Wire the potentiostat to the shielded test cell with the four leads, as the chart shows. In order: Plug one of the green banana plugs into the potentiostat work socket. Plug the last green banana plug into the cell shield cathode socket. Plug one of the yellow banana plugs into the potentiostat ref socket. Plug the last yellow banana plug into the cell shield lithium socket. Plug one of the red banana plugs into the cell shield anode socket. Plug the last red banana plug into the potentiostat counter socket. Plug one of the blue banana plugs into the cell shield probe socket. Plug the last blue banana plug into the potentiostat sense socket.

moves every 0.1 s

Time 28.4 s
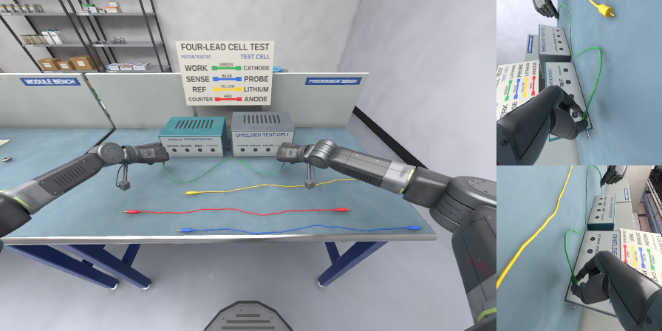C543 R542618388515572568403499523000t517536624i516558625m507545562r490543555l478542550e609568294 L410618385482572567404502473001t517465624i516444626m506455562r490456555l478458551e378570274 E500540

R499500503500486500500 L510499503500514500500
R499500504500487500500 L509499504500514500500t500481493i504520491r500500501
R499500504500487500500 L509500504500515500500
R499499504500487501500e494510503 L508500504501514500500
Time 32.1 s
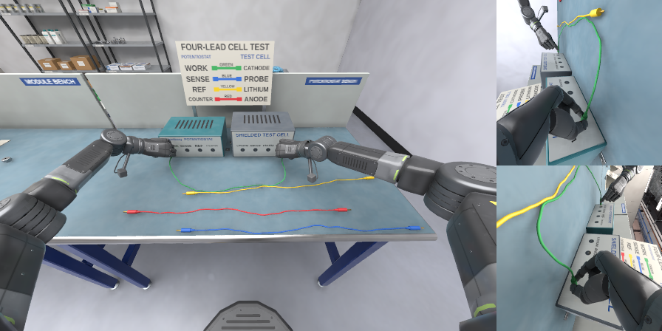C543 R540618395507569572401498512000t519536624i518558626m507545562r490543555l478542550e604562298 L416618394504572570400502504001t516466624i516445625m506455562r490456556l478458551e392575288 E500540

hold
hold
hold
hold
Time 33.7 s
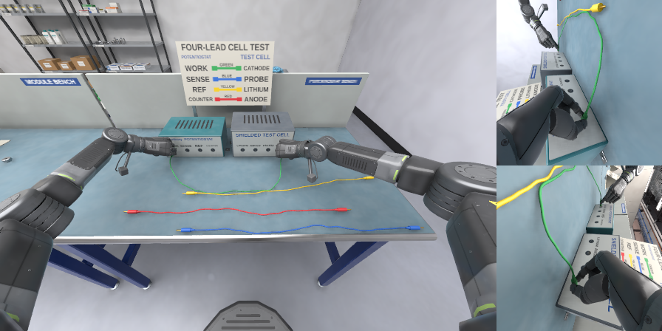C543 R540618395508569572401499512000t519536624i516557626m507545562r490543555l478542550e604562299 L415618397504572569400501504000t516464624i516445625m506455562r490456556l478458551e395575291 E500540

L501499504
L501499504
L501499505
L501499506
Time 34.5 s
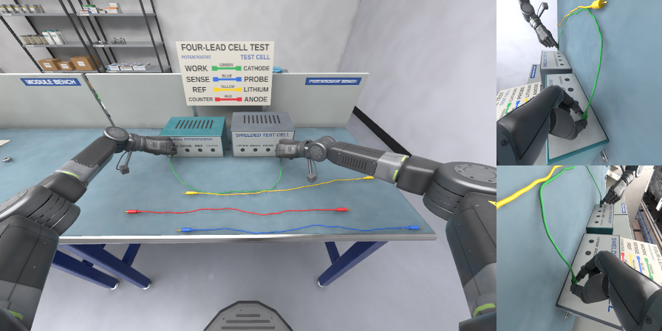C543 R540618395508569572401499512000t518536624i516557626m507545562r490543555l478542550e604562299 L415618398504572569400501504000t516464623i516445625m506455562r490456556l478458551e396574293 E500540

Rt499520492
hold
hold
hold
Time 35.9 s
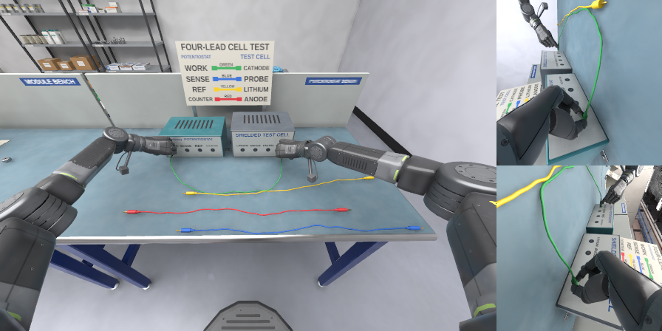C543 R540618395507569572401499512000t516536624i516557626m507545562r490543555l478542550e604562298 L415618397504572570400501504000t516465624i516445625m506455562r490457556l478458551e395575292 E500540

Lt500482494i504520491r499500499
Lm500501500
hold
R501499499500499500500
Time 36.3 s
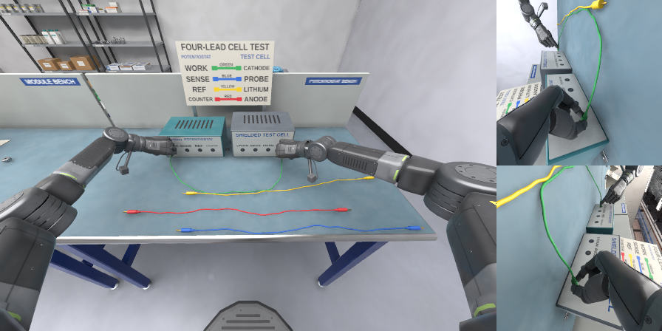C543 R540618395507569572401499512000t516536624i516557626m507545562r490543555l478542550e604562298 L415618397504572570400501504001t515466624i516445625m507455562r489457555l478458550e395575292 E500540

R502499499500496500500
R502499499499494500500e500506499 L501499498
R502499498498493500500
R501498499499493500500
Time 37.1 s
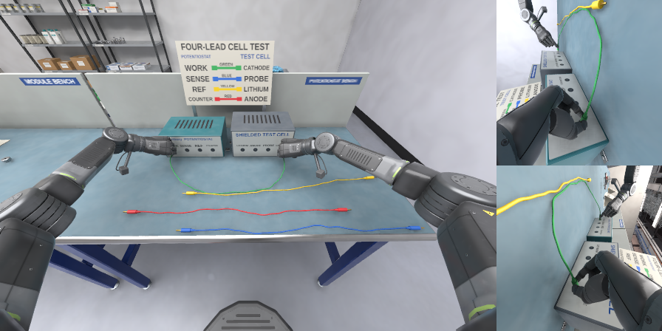C543 R540617394495571570400498494000t514537624i516557626m507545562r490543555l478542550e604569297 L415618397504572570400501504001t515466624i516445625m507455562r489457555l478458550e395575291 E500540

Lt501478491i504522490m500500501r500500501l500500501
R500499499 Lt502479492i504521491
Rt503520492i504480491 Lt502478492i504522490
Lt502475489i505526487
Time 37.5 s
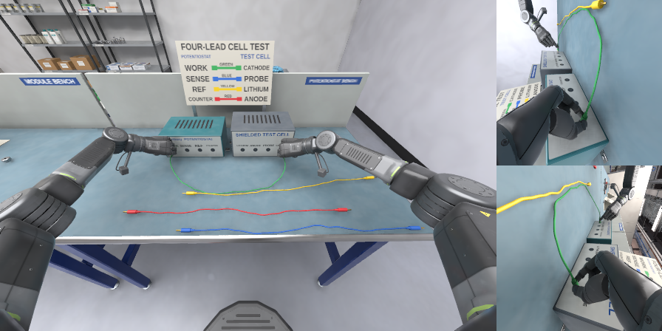C543 R540617394492571570400498491000t513537624i518557626m507545562r490543555l478542550e603570298 L415618397504572570400501504000t515465624i516445626m507455563r489457556l477458551e395575291 E500540

Lt503470486i506530483
Rt504514494i498485493 Lt504467483i507533480
Rt505518492i499482491 Lt505464481i508536477
Rt502496503i494504503m499498512r500497511l501497509 Lt505460478i509539474
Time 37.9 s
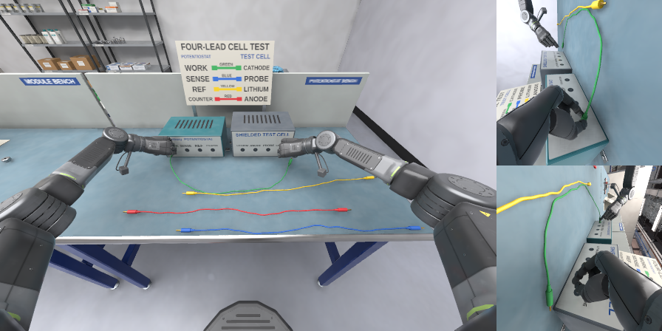C543 R540617394493571570400498491000t511545621i520549623m507545562r490543555l478542550e603570298 L415618397504572570400501504000t515465624i516445625m507455563r489457556l477458551e395575291 E500540

Rt504497503i497503502
Rt505500502i499501501m500499509
Rt505509497i502491496m500500501r500500501l500500501 Lt506461478i509539473
Rt505520492i504480491m500500497r500500497l500500498 L501498499
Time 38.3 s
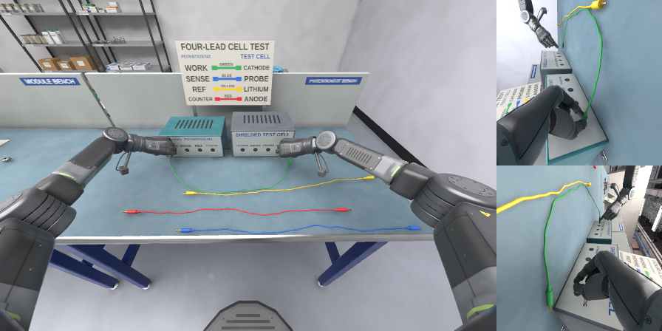C543 R540617394493571570400498491000t513542624i517552625m506543574r490540566l479539559e603570298 L415618397504572570400502504000t515464624i516445625m507455563r489457556l477458551e395575291 E500540

Rt506528486i506472485
Rm500500497r500500497l501501497
Rt507526486i506475486m500500497r500500497 Lt507468482i507532479
Rt507519491i505482491m500500497r500500497l501501498 Lt508473486i506528483
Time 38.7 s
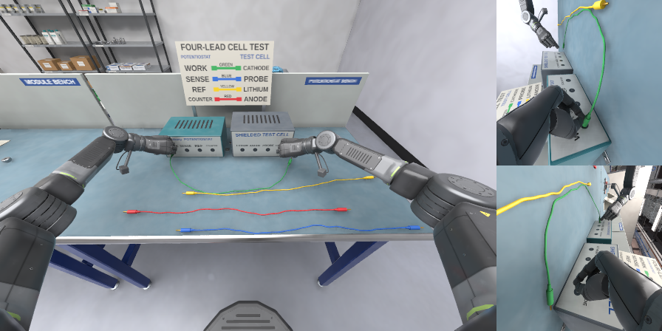C543 R540617395493571570400498491000t509544623i517548624m506543570r490540562l479540556e603570298 L416617398504572570400502504000t510456621i518452623m507455563r489457556l477458551e395574292 E500540

R500499499500501500500t507514493i504486493 L498501498t508477489i505525485m500500501r500500501l501501501
R504499498500505500500t506503497i503497498m500500501r500500501l501500501 L497498497t507488496i503513493m500500502r500502503
R508499497500508500500t504488500i500513501m500500505r500501503l500499502 L498495497t505507502i499492500m500501507r501503505l501501504
R509499496500509500500t503480501i500522502m500500502r500500504l499499502 L499493496t505517503i498481502r500502508l501502504
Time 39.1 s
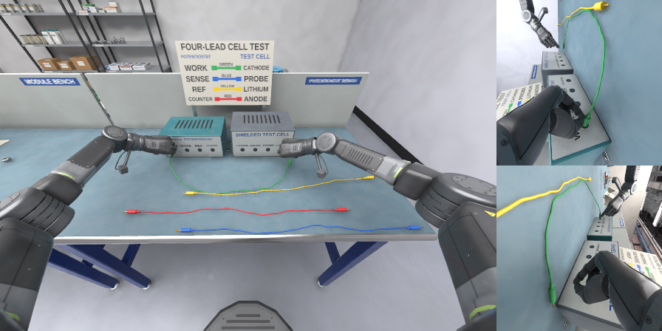C543 R542618394497572570400498498000t512540622i518551624m506543570r490540562l479540556e605568297 L416616397504572569400502504000t512459622i517450623m507455566r490459559l478459553e394574291 E500540

R509499497500509500500m500500504r500501503l499499502 L500493496t503516502i498482502r500501506
R508500497500510500500r500500502l500500502 L500493496500499500500m500500502r500500504l500500502
R507501497500510500500t501497501i499502500r500500502 L501494496m500500502r500500502l500500502
R506502497500510500500t501500501l501500502 L502495495500498500500m500500502
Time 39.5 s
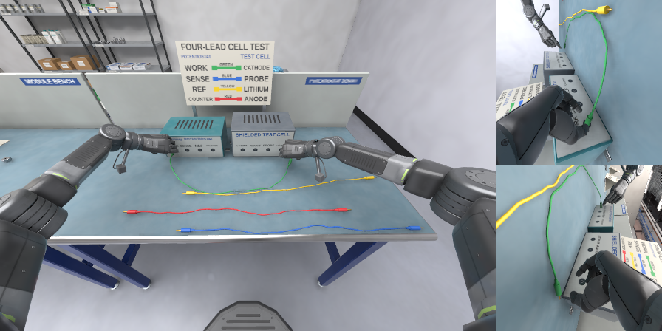C543 R546618393507572570401498512019t514523623i517571626m506543574r490540565l478539558e607563296 L416614396503572569400502503015t515474624i515432625m507456571r490460565l478460557e392573289 E500540

R506502498500510500500e499482502 L503496495m500500502l500500502
R505502498500510500500t500501500i499499500 L505497494m500500502
R503503497500509500500t500501500 L506497493500499500500
R503505497500509500500 L506497493500498500500m499500502l501500501
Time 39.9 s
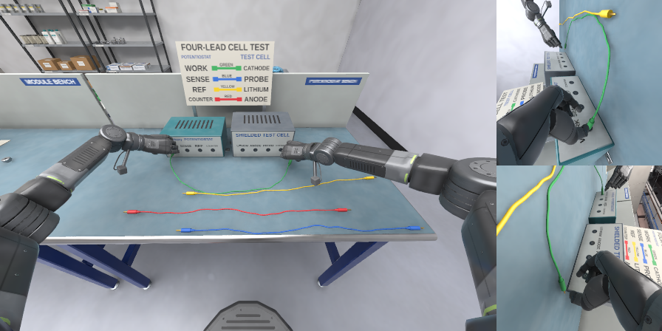C543 R548620393517572568403498525018t514523624i516570626m506543574r490540566l479539560e607559297 L417614394502572569400501501016t515475624i515432625m507456573r490460566l478460558e390574287 E500540

R503504498500510500500 L507496494
R503504499500510500500t500501500 L508497494500499500500m500500501
R501506500500509500500 L507498493500498500500l500501501
R500512500500506500500 L508498492
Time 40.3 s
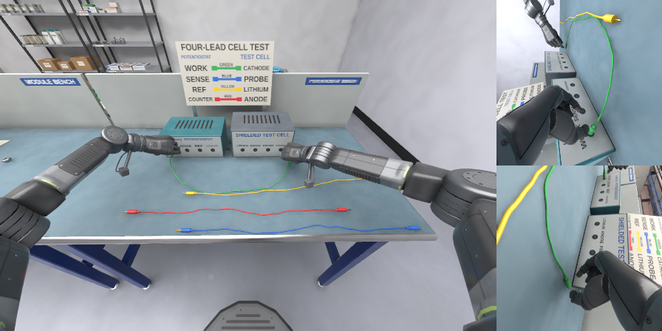C543 R549622393526572565408498538017t514524624i516570626m506543574r490540566l479539560e607565296 L420613391500572569400501499016t515475624i515432625m506456574r490460566l479461559e387573284 E500540

R500515499 L508498493501499500500
R500510499 L504498495
hold
L501499499
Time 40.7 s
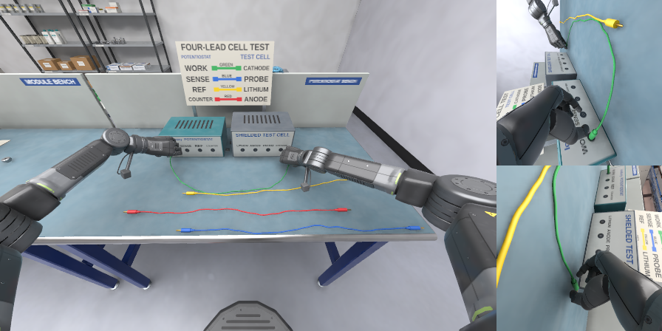C543 R549627393527572564408499540017t514525624i516570626m506543574r490540566l479539560e606569296 L422613390499572570400501498016t515475624i515432625m507456574r490460566l478461560e385573282 E500540

hold
R501499499t500501500
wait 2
R501499499
R502500499
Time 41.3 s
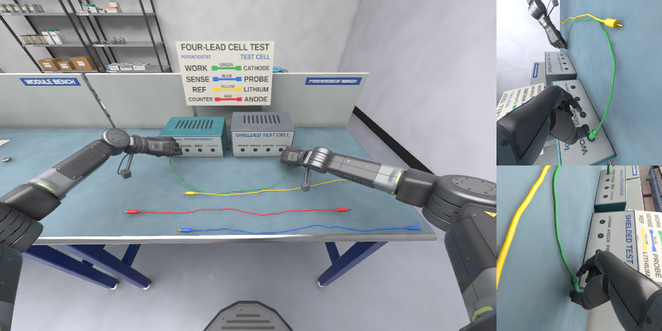C543 R549627393527572564408498540016t514525624i516570626m506543574r490540566l479539560e606569296 L422613390499572570400501498016t515475624i515432625m507456574r490460566l478461560e386573282 E500540

R502501500
R502502500
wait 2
Rt501500500i500499499
hold
Ri499498499
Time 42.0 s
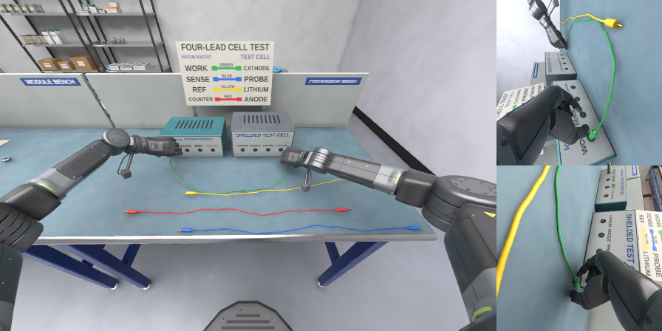C543 R550628393527572564408498540015t514526624i515569625m506543574r490540566l479539560e606569296 L422613390500572570400501498016t515475624i515432625m507456574r490460566l478461560e386573283 E500540

hold
Rt501504499i501496499r500500499l500500499
Rt501506499i501494499m500500497r500500497l500500497
Rt501508499i501493499
Rm500500497r500500497l501500497
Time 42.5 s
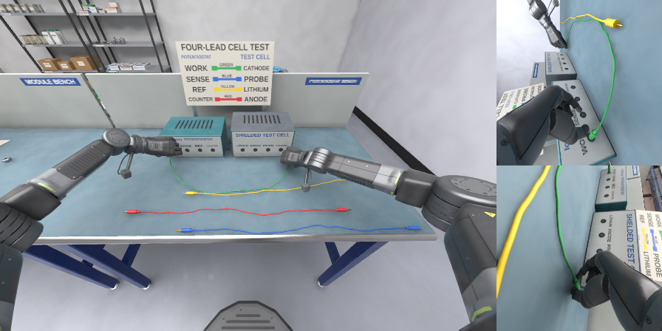C543 R550628393527572564408499540006t515532623i516563624m506543571r490540564l479539557e606569296 L422613390500572570400501498016t515475624i515432625m507456574r490460566l478461560e386573283 E500540

Rt501504499i501495499m500500497r500500497l501501498
Rt501503499i501496499m500500497l501501498
Rt500503499i500496499m500500497r500500497l500500498
Rt500501500i500498500m500500497l500500498
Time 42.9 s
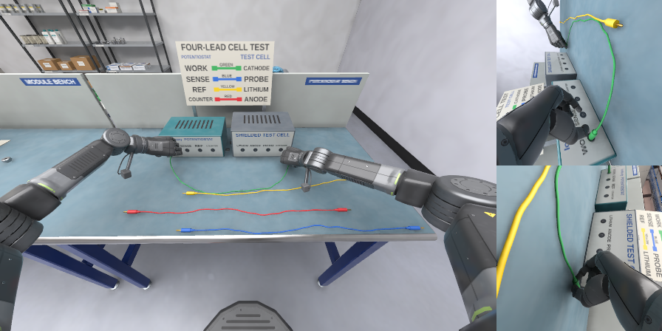C543 R549628393527572564408498540002t515535622i516560624m506543567r491540560l479540554e606569296 L422613390500572570400501498016t515475624i515432625m507456574r490460566l478461560e386573283 E500540

Rt500498501i500501501m500500497r500500497l500500498
Ri500501501m500501499r499501499l500501499
Rt500500501m500501501r499502500l500501501
Rt500502500i500499500l500500501
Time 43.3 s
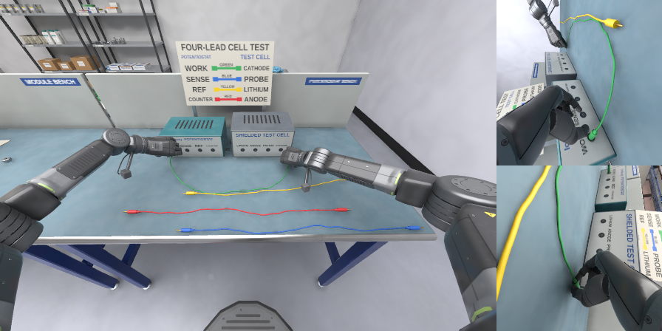C543 R550628393527572564408498540004t515533624i516560624m506544566r490541559l479541553e606569296 L422613390499572570400501498016t515475624i515432625m507456574r490460566l478461560e386573283 E500540

Rt500504499i500497499
Rt500505499i500496499m500500499r500500499
Rt500503499l500501499
Rt501500500i500499500
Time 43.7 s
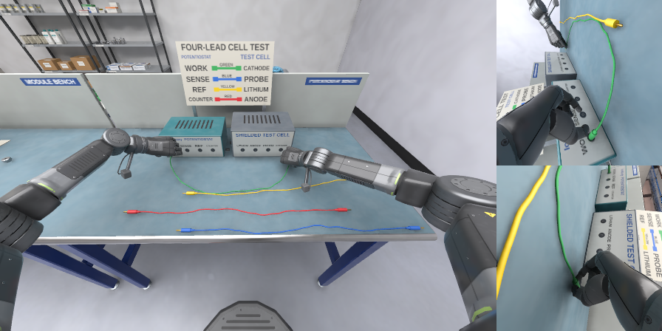C543 R550628393527572564408498540002t515535623i516560624m506544565r490542559l478541553e606569296 L422613390500572570400501498016t515475624i515432625m507456574r490460566l478461560e386573283 E500540

Rm500500501l501500500
Rt500501500m500500502r500500501l501499501
hold
Rr500500501l500500501
Rm500500501r500500501l500500501
hold
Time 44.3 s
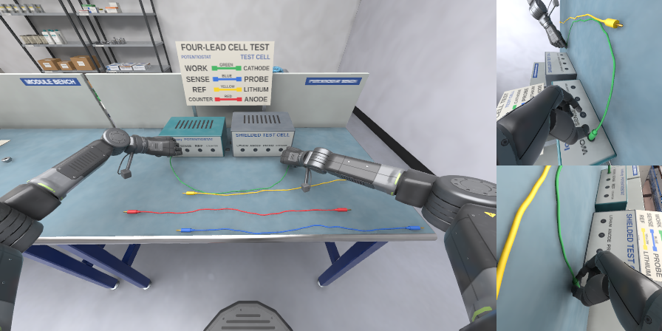C543 R550628393527572564408499540002t515534623i516560624m507544567r490541560l478540554e606569296 L422613390500572570400501498016t515475624i515432625m507456574r490460566l478461560e386573283 E500540

Rt501504499i501496499
Rt501506498i501494498m500501498r500501498l500500499
Rt501506498m500500497l500501498
Rt501506498i501494498m500500497r500501497
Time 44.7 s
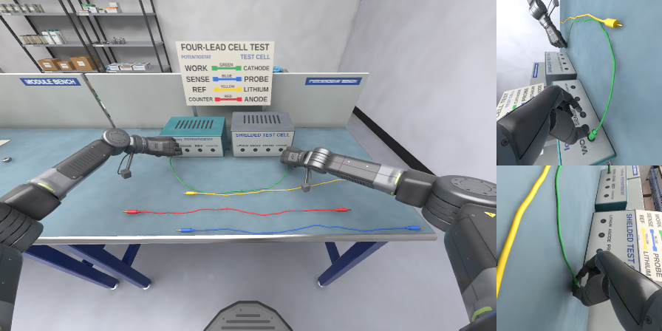C543 R550628393527572564408498540001t515535623i516559624m507544565r490542558l478541553e606569296 L422613390499572570400501498016t515475624i515432625m507456574r490460566l478461560e386573283 E500540

Rm500501497l500501498
Rr500501498
hold
hold
R499492497500497500500
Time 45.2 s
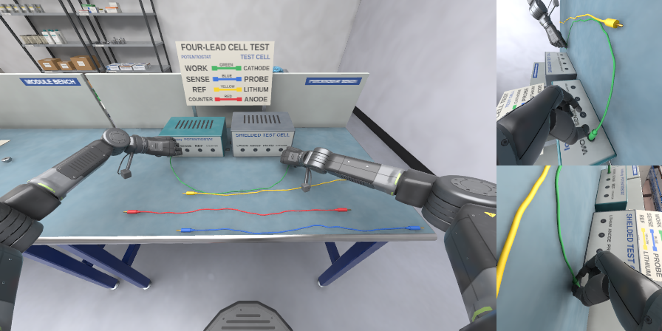C543 R549628393527572564408499540001t515536623i516559624m507545563r490543556l478542552e606569296 L422613390500572570400501498016t515475624i515432625m507456574r490460566l478461560e386573283 E500540

R497485495500494500500
R495485496500492500500
R494489497500491500500e499479504
R494492498500491500500e496478506
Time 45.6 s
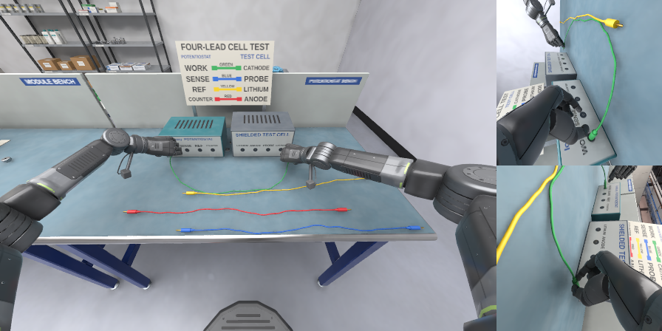C543 R547622392519572567404499528001t515536623i516559624m507545563r490543556l478542552e607562296 L422613390499572570400501498016t515475624i515432625m507456574r490460566l478461560e385573282 E500540

R494492499500492500500
R494493499500492500500
R494493499500492500500
R495494499500492500500
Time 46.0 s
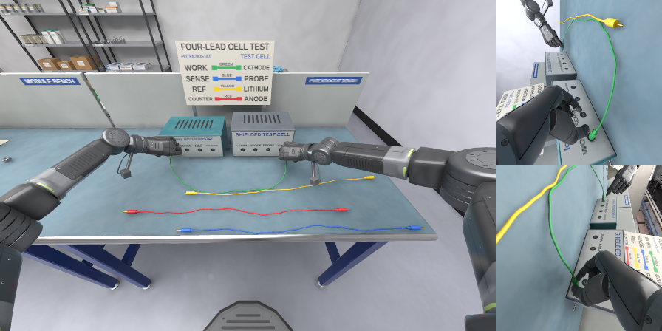C543 R544620392511571569401499517001t515536623i516559624m507545563r490543556l478542552e605554298 L422613390499572570400501498016t515475624i515432625m507456574r490460566l478461560e385573282 E500540

R494495500500492500500
R494496500500492500500
R494496500500491501500
R495497500500491501500
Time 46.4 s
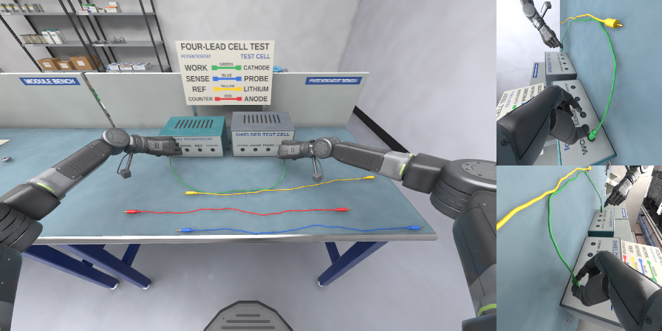C543 R541618393502572570400498505001t515536623i516559624m507545563r490543556l478542552e605560298 L422613390499572570400501498016t515475624i515432625m507456574r490460566l478461560e385573282 E500540

R495498500500492500500
R497498500500495500500
hold
hold
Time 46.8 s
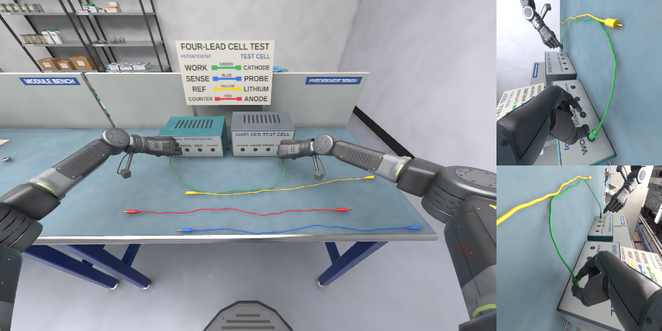C543 R540618393498572569400498499001t515536623i516559624m507545563r490543556l478542552e605565298 L422613390500572570400501498016t515475624i515432625m507456574r490460566l478461560e385573282 E500540

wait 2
R500498500
R500498501500499500500
R500497501
R501498501499499500500
